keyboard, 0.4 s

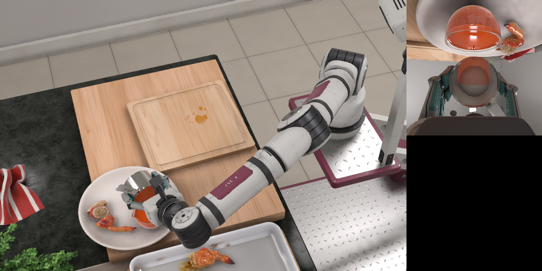R -182 1302 1005, -51 42 75, -83 0 -56, 77. Camera 1445, -2 74 67, 100 3 0

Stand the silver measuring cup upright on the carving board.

> a7 f1 w14 k19 l13 x17
